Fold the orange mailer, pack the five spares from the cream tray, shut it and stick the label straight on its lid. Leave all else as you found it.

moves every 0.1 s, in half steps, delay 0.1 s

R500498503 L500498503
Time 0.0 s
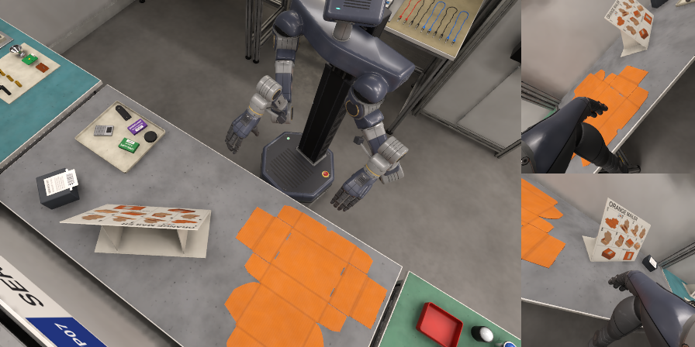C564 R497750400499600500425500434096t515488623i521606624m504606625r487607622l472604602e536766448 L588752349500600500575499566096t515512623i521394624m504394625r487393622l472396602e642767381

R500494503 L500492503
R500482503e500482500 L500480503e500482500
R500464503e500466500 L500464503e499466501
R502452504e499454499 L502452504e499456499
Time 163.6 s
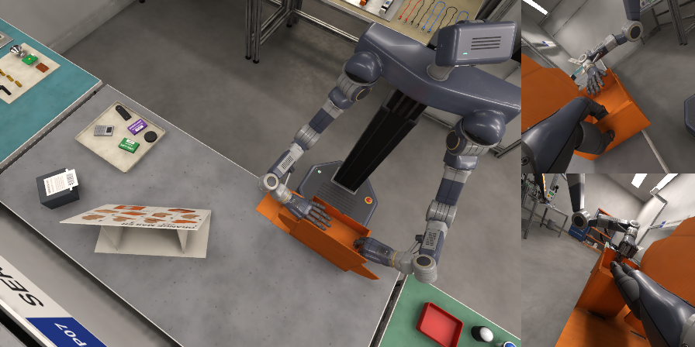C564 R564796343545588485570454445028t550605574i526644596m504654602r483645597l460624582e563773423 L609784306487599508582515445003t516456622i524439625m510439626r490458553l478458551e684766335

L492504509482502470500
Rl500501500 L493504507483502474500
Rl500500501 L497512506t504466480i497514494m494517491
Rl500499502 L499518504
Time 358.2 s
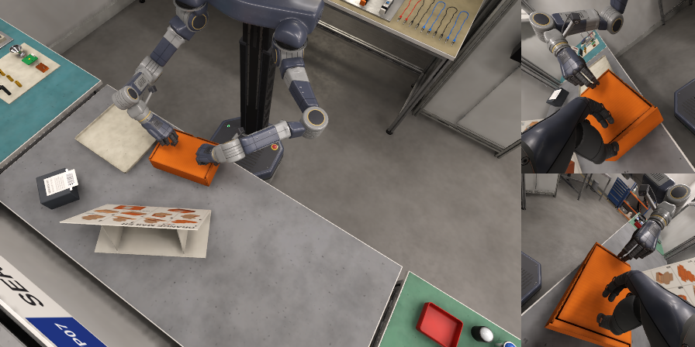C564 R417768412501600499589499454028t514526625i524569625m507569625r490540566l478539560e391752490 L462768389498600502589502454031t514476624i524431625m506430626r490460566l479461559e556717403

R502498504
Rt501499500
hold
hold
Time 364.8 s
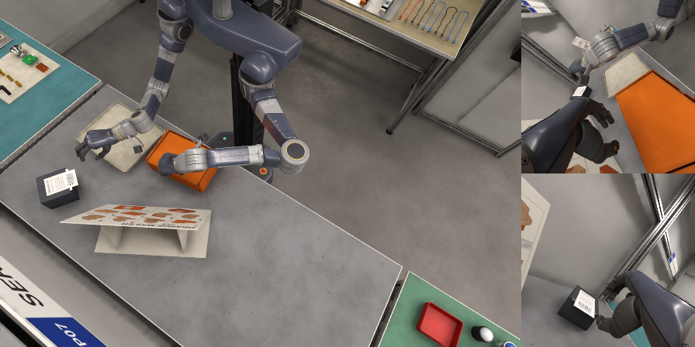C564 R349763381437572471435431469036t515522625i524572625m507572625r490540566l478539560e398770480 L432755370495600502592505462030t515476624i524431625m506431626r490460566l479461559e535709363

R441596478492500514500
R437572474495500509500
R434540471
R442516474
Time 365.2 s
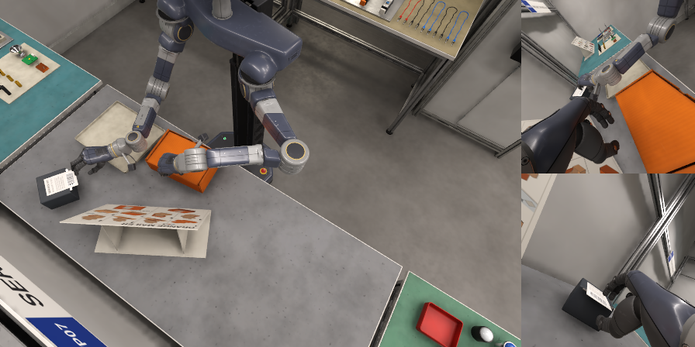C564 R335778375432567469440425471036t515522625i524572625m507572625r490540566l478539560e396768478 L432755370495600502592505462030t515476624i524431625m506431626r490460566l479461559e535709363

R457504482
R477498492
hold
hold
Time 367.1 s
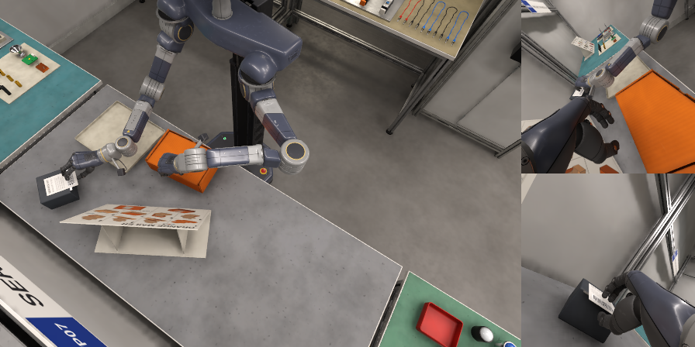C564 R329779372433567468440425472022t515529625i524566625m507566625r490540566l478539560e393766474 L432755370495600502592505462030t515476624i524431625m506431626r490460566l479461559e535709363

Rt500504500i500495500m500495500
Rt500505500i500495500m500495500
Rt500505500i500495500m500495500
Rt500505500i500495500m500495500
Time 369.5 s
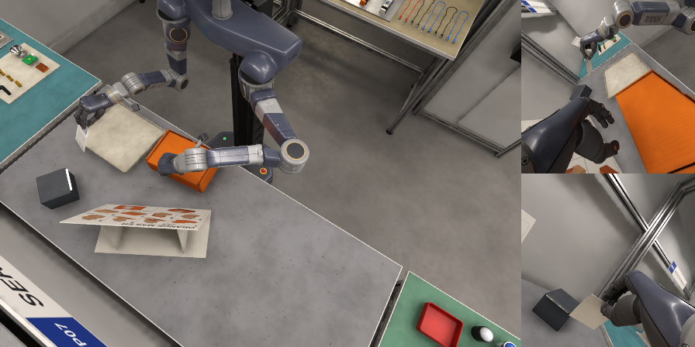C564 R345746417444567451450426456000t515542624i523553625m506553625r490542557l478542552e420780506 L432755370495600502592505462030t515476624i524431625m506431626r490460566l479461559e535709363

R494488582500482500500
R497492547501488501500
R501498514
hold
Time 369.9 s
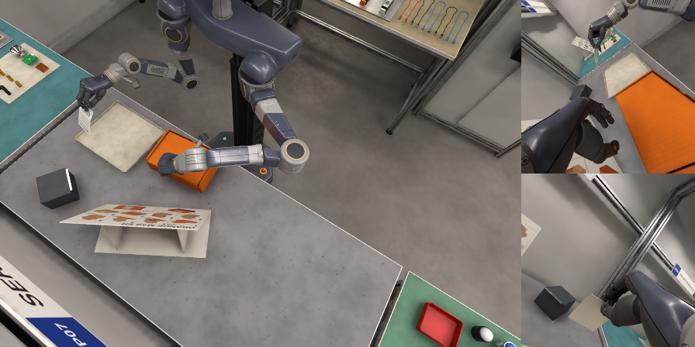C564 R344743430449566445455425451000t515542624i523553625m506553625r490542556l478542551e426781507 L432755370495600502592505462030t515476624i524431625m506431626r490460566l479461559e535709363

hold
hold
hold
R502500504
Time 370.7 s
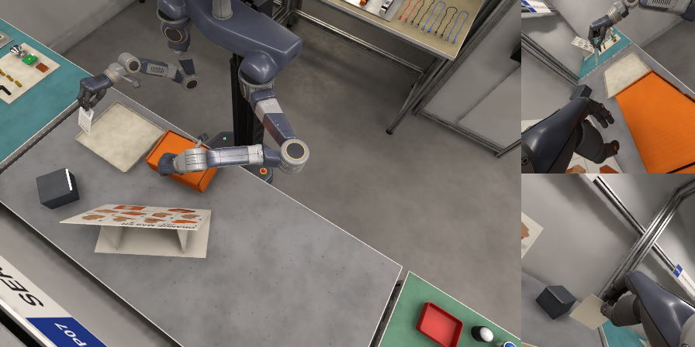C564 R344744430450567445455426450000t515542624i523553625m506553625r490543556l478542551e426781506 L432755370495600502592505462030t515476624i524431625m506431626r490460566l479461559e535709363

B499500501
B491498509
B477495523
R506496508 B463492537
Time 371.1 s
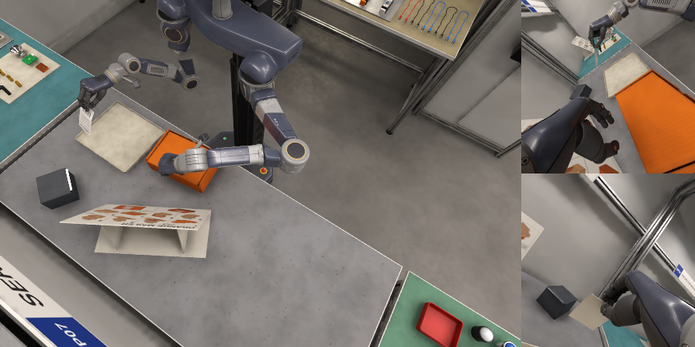C564 R346745429451567445456426449000t515542624i523553625m506552625r490543556l478542551e428781509 L435756371496600502593505464030t515476624i524431625m506431626r490460566l479461559e541709369

B453489547
B447488553
B445487555
B449488552
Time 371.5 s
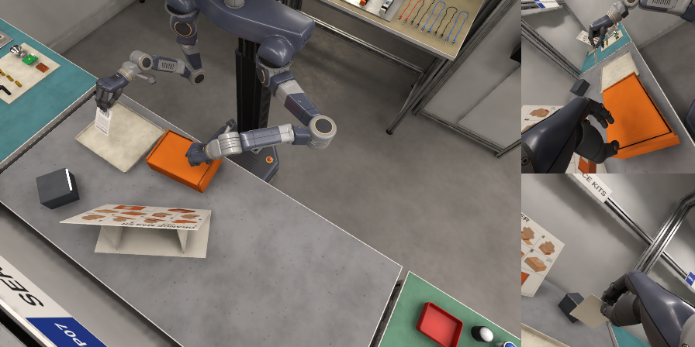C564 R367743431459567437464425444000t515542624i523553625m506552625r490543556l478542551e435781521 L463755386495600501597505478030t515476624i524431625m506431626r490460566l479461559e569709400

B457490544
B469493532
B483496517
Rt501510496m499493496
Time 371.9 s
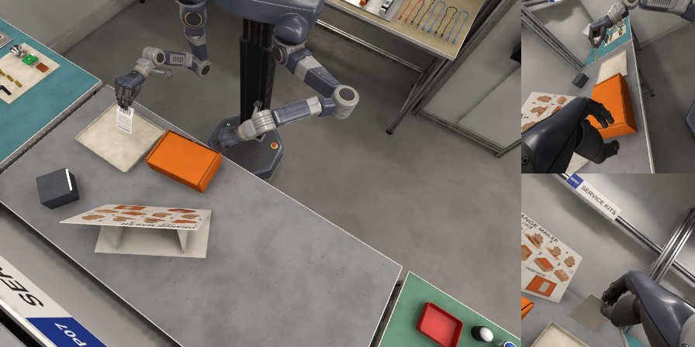C564 R382743433467566433471425440000t515542624i523553625m506552625r490543556l478542551e438781529 L483755401495600500599505490030t515476624i524431625m506431626r490460566l479461559e583709422

hold
hold
hold
hold
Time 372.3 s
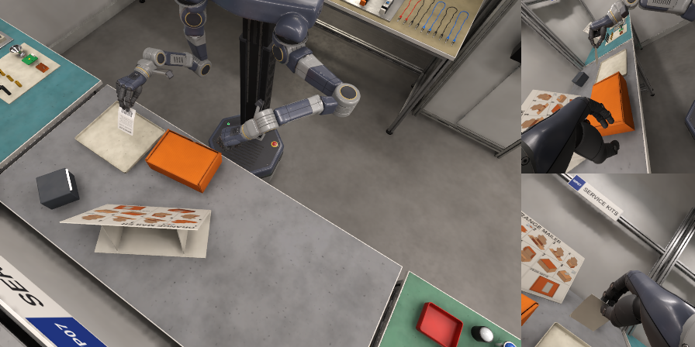C564 R381744431467567433471426439000t515541624i523552625m505552624r490543556l478542551e438781528 L482756399495600501599505490030t515476624i524431625m506431626r490460566l479461559e583709421

hold
hold
hold
hold
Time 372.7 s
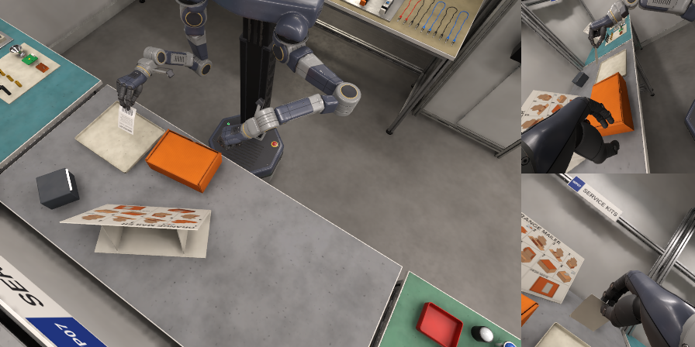C564 R382744432467567433471426440000t515541624i523552625m505552624r490543556l478542551e438781529 L483755400495600500599505490030t515476624i524431625m506431626r490460566l479461559e583709422

hold
R537502480 Lt500506500i500494500m500494500
R573506456
R586508446500498500500
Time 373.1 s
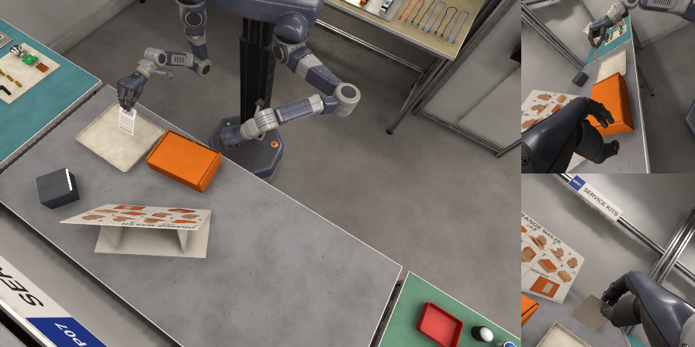C564 R387745429467567433471426440000t515541624i523552625m505552624r490543556l478542551e440781529 L483755400495600500599505490035t515478624i524428625m506428626r490460566l479461559e583709422

R584508445 L497500492
R586508446 L473502453500496506500
R584508447497498500500 L447504410500490508500e443518461
R584508447 L438504390502488510500e429514456
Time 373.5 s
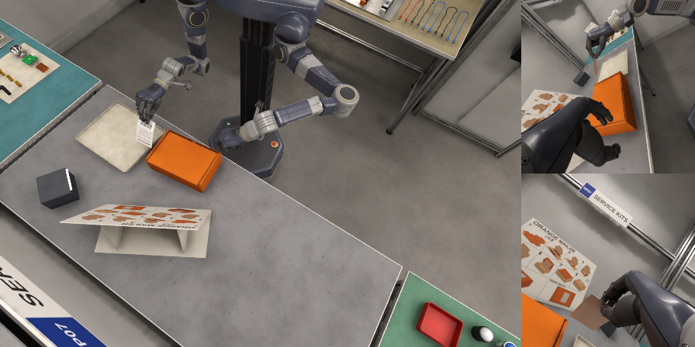C564 R406746416468567433472426439000t515541624i523552625m505552624r490543556l478542551e435781526 L479755392492600501599508492042t515481624i524425625m506425626r490460566l479461559e577712417

R583506449 L441502396499490510500e425518460
R585506450500498500500 L464500439499494507500e451514476
R580510455 L488500483e483504492
R550524470
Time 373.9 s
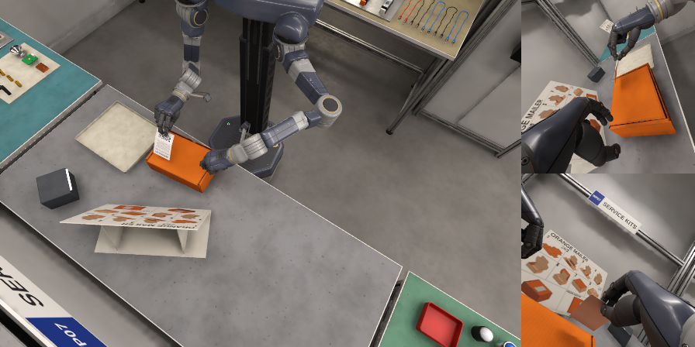C564 R423748405469567432473425439000t515541624i523552625m505552624r490543556l478542551e428779518 L469756375487599501599513498042t515482624i524425625m506425626r490460566l479461559e567714412

R514536485
R497534494
R496524502
R502522515
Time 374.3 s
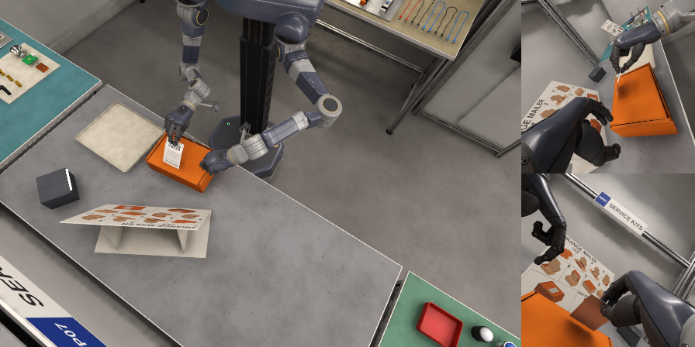C564 R429755400469567432473425439000t515541624i523552625m505552624r490543556l478542551e428779517 L469756375487599500599513498042t515482624i524425625m506425626r490460566l479461559e567714412

R510526528
R512528531
R512532528
R509536522
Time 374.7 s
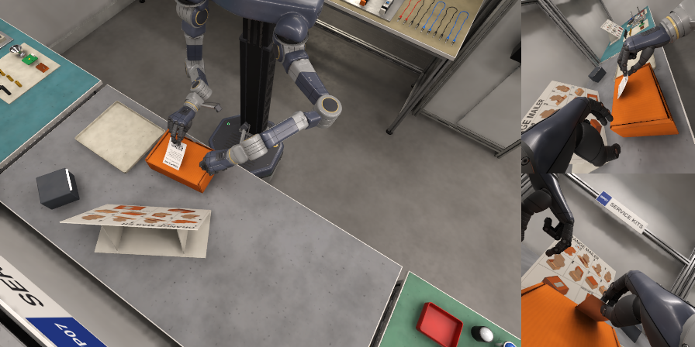C564 R431761405469567432473425439000t515541624i523552625m505552624r490543556l478542551e437781527 L469756375487599500599513498042t515482624i524425625m506425626r490460566l479461559e567714412

R505538518
R503540511
R502538507
R499522504
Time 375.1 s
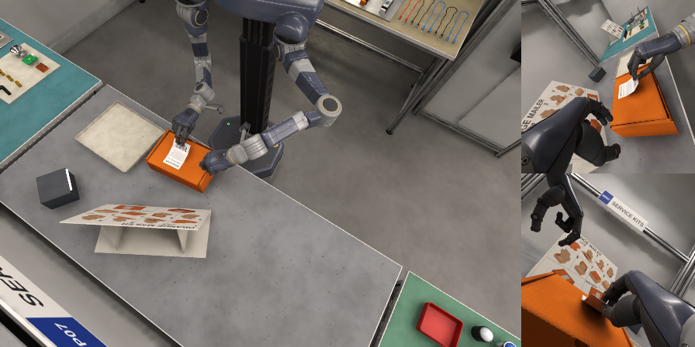C564 R432769408469567432473425439000t515541624i523552625m505552624r490543556l478542551e442780532 L469756375487599500599513498042t515482624i524425625m506425626r490460566l479461559e567714412

hold
hold
hold
hold
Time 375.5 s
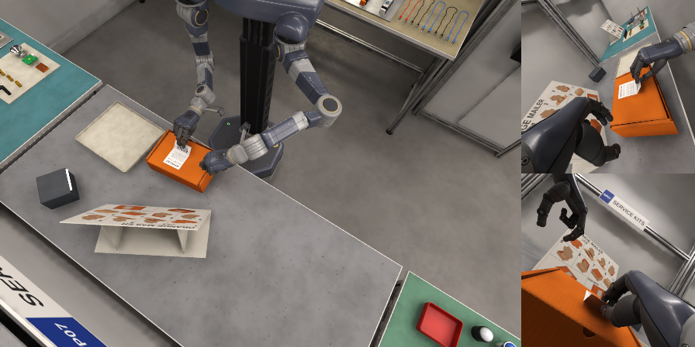C564 R432772408469567432473425439000t515541624i523552625m505552624r490543556l478542551e444780534 L469756375487599500599513498042t515482624i524425625m506425626r490460566l479461559e567714412

R497498503t500510496i499495498m500493495
hold
R497498503
hold
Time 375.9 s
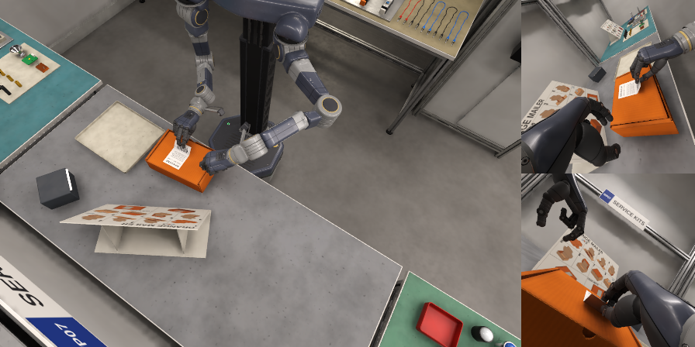C564 R432772408469567432473426439000t515541624i523552625m506551623r490543556l478542551e444780534 L469756374487599500599513498042t515482624i524425625m506425626r490460566l479461559e567714412

R497498503
hold
L475504509497504497500
L432514524494510495500
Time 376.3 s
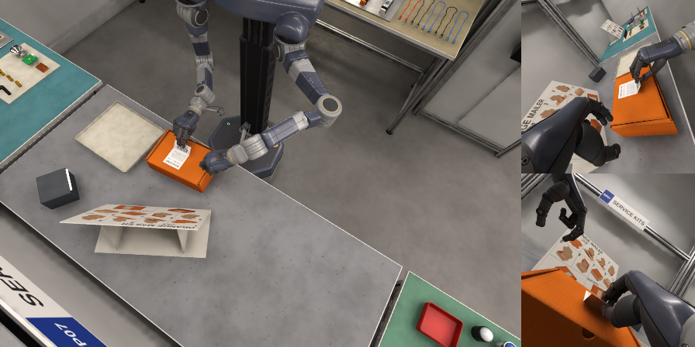C564 R432772408469567432473425439000t515541624i523552625m506551623r490543556l478542551e444780534 L468756375487599500599513498042t515482624i524425625m506425626r490460566l479461559e565714411

R496500504500498500500 L401520533493512493500e424494473
L394522538491514495500e414492475
R497498503499498499500 L394520538491514495500e409494481
R500498503 L397522538493514493500e400496487
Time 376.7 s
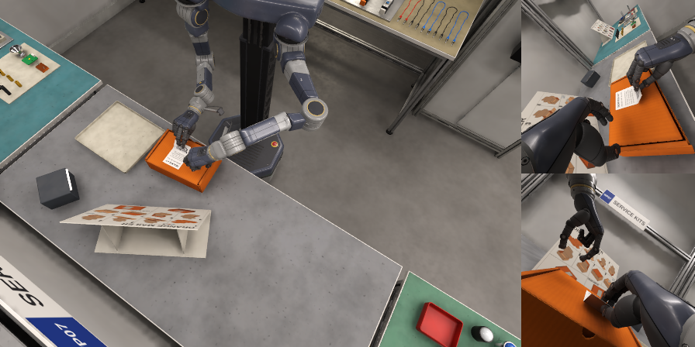C564 R432772408470567432474426439000t515541624i523552625m506551623r490543556l478542551e445780534 L448761381491600496599508488042t515482624i524425625m506425626r490460566l479461559e547713406

L397522538491514495500e395494492
L395522536491514495500
L419530528493510496500
L462548514
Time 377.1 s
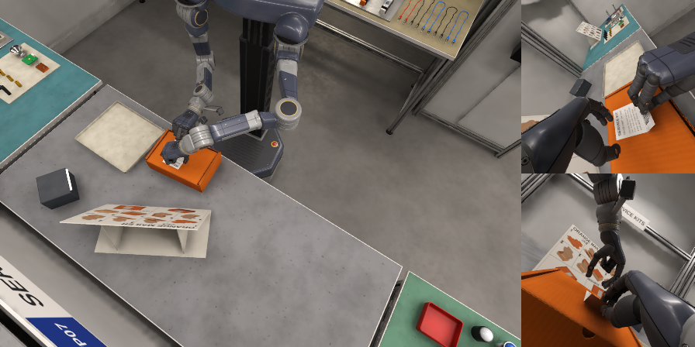C564 R432772408471567431474425439000t515541624i523552625m506551623r490543556l478542551e445781534 L427766388495600492597503478042t515482624i524425625m506425626r490460566l479461559e529712405

L494552503
L504540498
L503522500
hold
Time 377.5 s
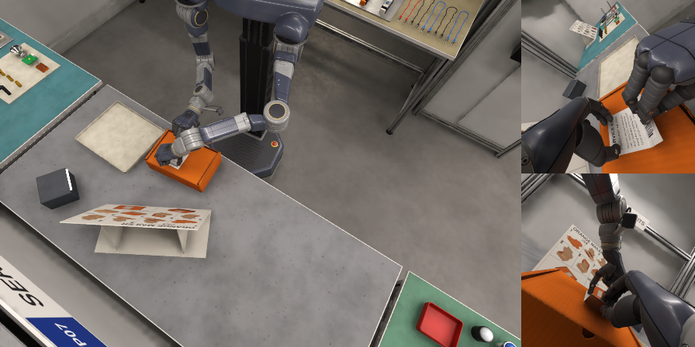C564 R432772408470567431474425439000t515541624i523552625m506551623r490543556l478542551e445780534 L422774389495599490597502476042t515482624i524425625m506425626r490460566l479461559e523717407

L503512500
L503498500e501492499
L509492511500502500500i500499500
Rm500494497 L517496529
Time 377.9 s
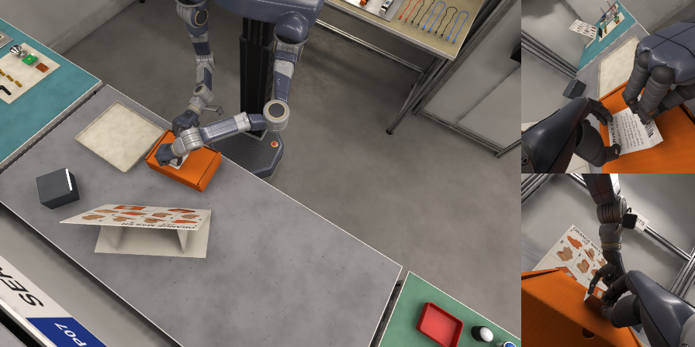C564 R432772408471567431474425439000t515541624i523552625m506551623r490543556l478542551e445780534 L422774389496599490597501476042t515482624i524425625m506425626r490460566l479461559e524716406

L518506533
L509516519
L503520506
L502520504
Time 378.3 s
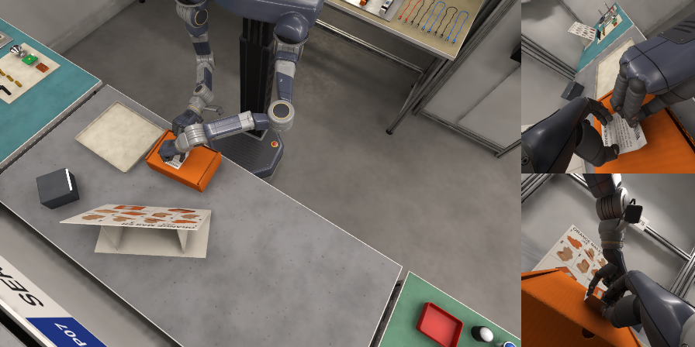C564 R432772409471566431474425439000t515541624i523552625m507551623r490543556l478542551e445780535 L425774394495599490597502476042t512481624i523424625m506425626r490460566l479461559e527716406

L503512503t504500501
L503498503t505500501
L506494511i501500501
L514496529t504501500
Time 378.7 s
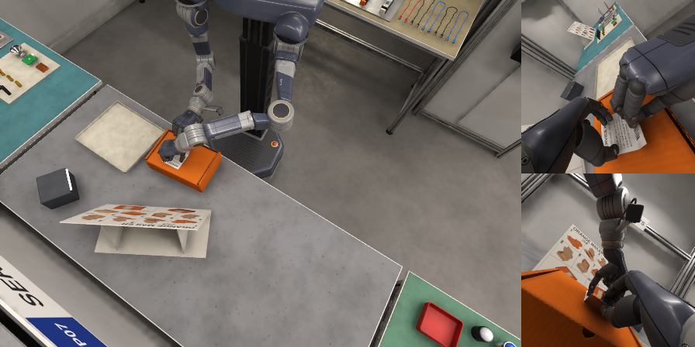C564 R431772408471567431474425439000t515541624i523552625m507551623r490543556l478542551e445780534 L425774394496599490597501476042t515481625i524424625m506425626r490460566l479461559e528716406

L515506531t501500500i500501500e518494498
L509516517t499500500
L502522507t499500500
hold
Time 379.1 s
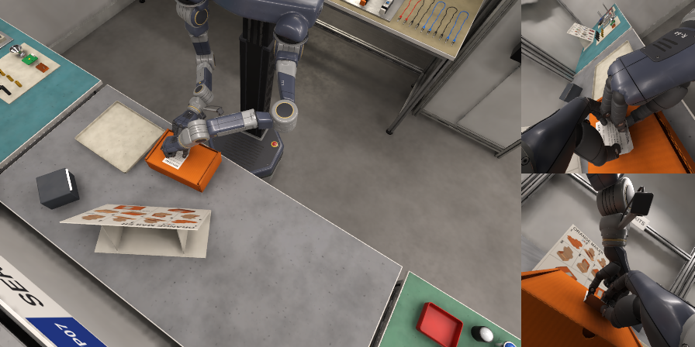C564 R432772408471567431474425439000t515540624i523552625m507551623r490543556l478542551e445780534 L427774398495599490597502476042t514482624i524425625m506425626r490460566l479461559e530715406

hold
Li500499500
hold
hold
R499490499t501506498i500498499m499497498
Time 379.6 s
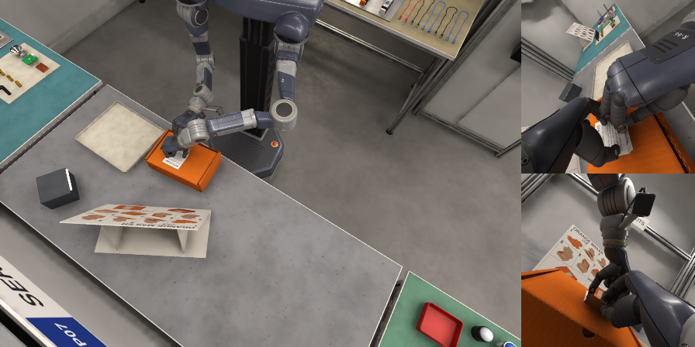C564 R432772408471566431474425439000t515540624i523552625m507551623r490543556l478542551e445780534 L427775398496599490597502476042t514482624i523426625m506425626r490460566l479461559e529715406

R498486496t500501500i500499500m500499500 Lt502499501i500498501
R503488506t500499500i500502500m500502500
R509492519t500498499i500503500m501503500 Lt503499501i501498501
R512494528t500499499i500505500m501505500
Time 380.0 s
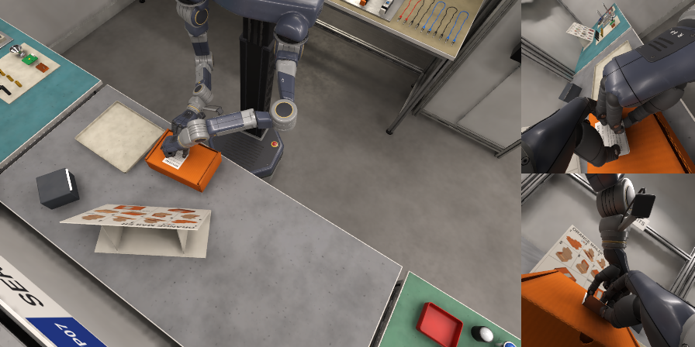C564 R432771408471567432473426439002t515535625i523552625m507552623r490543556l478542551e445780535 L427774398496599490597502476042t514482625i523426625m506425626r490460566l479461559e529715406

R517490532t500497499i500509501m500508501r500499502l500499501
R518488536t500497499m499508502r500500504l501497503e542492534 Lt500498500i500497500
R516484542501500499500i500506500r500499504l501498505e544488538 L504520498t497497500
R495478555510502495500t500499498m499504501e535486536 L504508496t493496500
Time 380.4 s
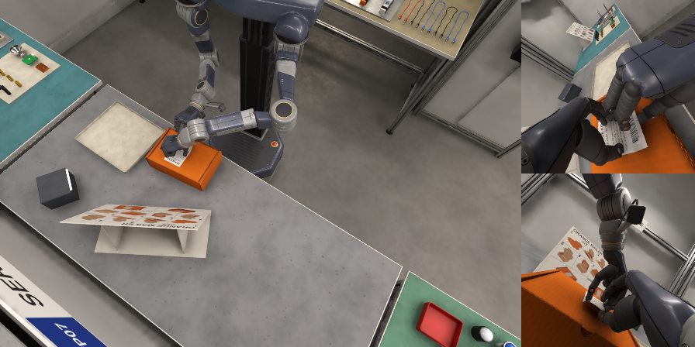C564 R434771414470567432473425439017t515529625i523561626m507561625r490542559l478539553e453778541 L427774399497600491597501476044t523483625i525424626m506425626r490460566l479461559e529714406

R470472568518504492500t499501498r500497504 L504496498t490497500i499499500
R453472574522508491500r500498505l500501503 L513498521t491499500i499501500
R449476573525506491500t497502499 L518504542t497501500
R440480562524500492500t497502499l500500502 L514514532t500502500i500502500
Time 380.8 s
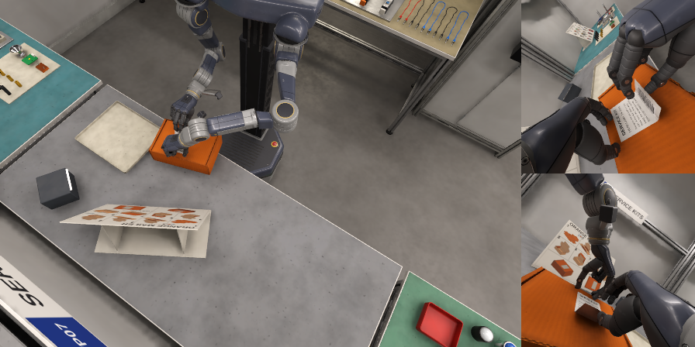C564 R428766428473577442467436431020t519528624i523563625m506563625r490540564l478540557e457776547 L429774402496599490597502476041t513479625i524423626m506425626r490460566l479461559e533714405

R424482549521496492500t493502499r500500501l500500501 L505522510t502503500e500504500
R422482540518492492500t498502500 L500524500t503504500i500502500e499508501
R425482537520490494500t500501501l501500501 L501522499t504503501e499510501
R428480537520490494500 L504510498t505502501
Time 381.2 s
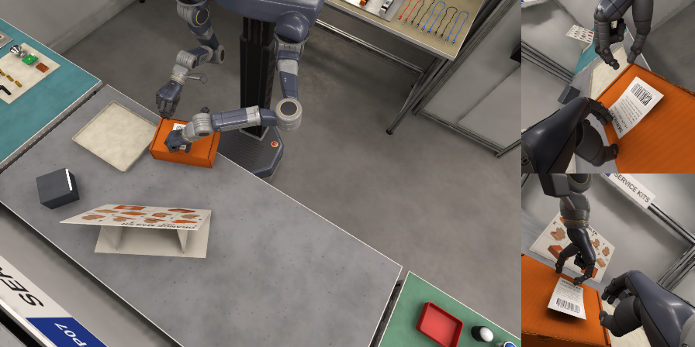C564 R412762439479586453466449421018t514530623i523563625m506563625r490540566l478540558e452779539 L429774405495599490597502476041t512481624i524425625m506425626r490460566l479461559e533714405

R428480537518490492500t501500501 L506498503t506502501
R428480539518490492500l500499501 L512500519
R428478542517490494500 L518504536t504503500
R429476544517490494500 L515514531
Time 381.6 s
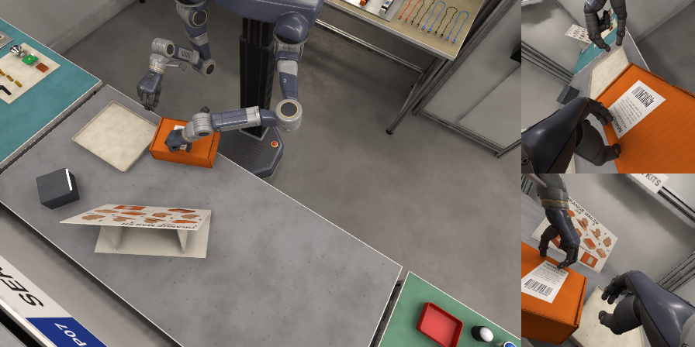C564 R396758448487592464471462412018t515530624i523563625m506563625r490540566l479539559e436781523 L431774407496599490597502476042t515482625i524425626m506425626r490460566l479461559e535713405

R436480539517492494500 L508524512e500506500
R460488523513496495500 L503526506e494506500
L503520503t505501501e499512501
L507494504t506500501e500498500
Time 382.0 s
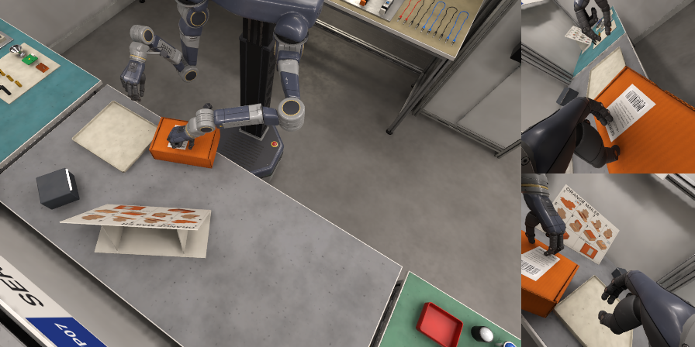C564 R385754455492596473474472408018t515530624i523563625m506563625r490540566l478539560e423778517 L431774409495599489597502476043t513484624i523426625m506425626r490460566l479461559e536712405

L507468507t506499501i501498500e504480498
L502464504t502499500
Lt497498500
hold
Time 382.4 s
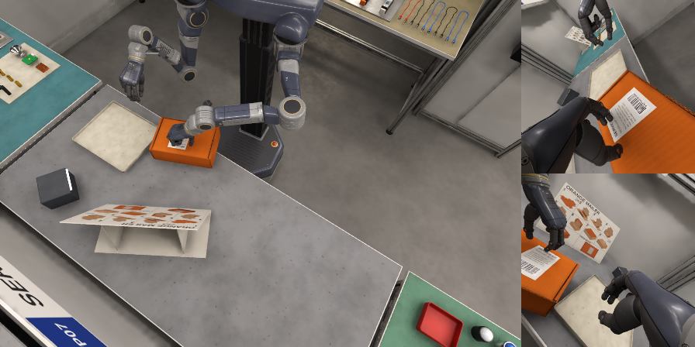C564 R385755454492596473474472408018t515530624i523563625m506563625r490540566l478539560e423778516 L432770410496599490597502476044t519483625i524424625m506425626r490460566l479461559e536709405

hold
hold
L501498501
R503500500
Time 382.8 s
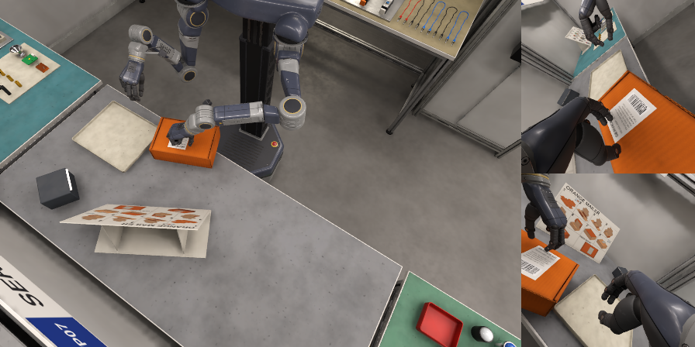C564 R385755454492596473474472408018t515530624i523563625m506563625r490540566l478539560e423778517 L432770410496599490597502476042t515482625i524424625m506425626r490460566l479461559e536709405

R504502501 L503496500
R504502501 L503498500
hold
hold
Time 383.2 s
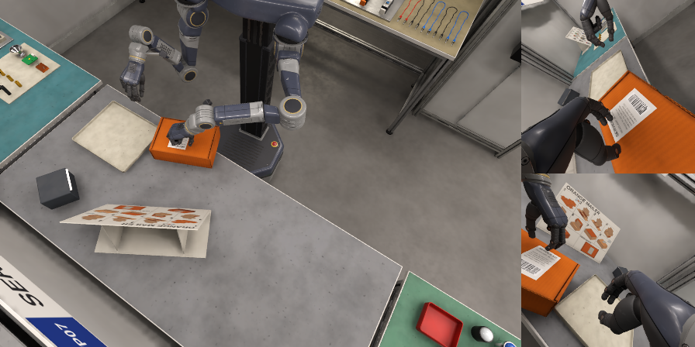C564 R385755454492596473474472408018t515530624i523563625m506563625r490540566l478539560e423778517 L432769410496599490597502476042t515482625i524424625m506425626r490460566l479461559e537709405

L520492546507500496500t500502500i500498500m500498500
L537484592514500494500t500511500i500490500m500489500e520478499
L539486610513500495500t500519500i500482500m500481500e516472501
L534492613510500495500t500522500i500479500m500479500e506474500
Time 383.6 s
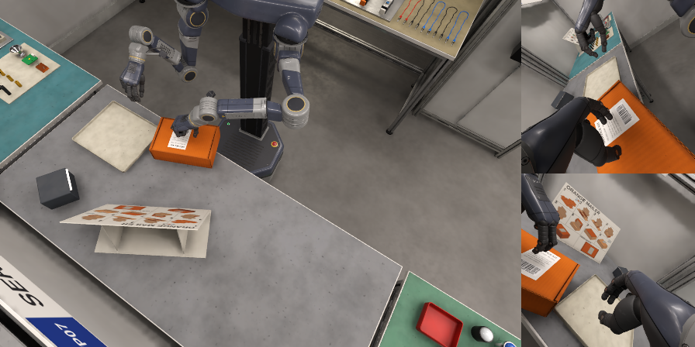C564 R385755454492596473474472408018t515530624i523563625m506563625r490540566l478539560e423779517 L438767426499600497597500476061t515491625i524415626m506415626r490460566l479461559e540705405

Re502496504 L527500612i500486500e489476500
L521510607
L514532576
L506550538
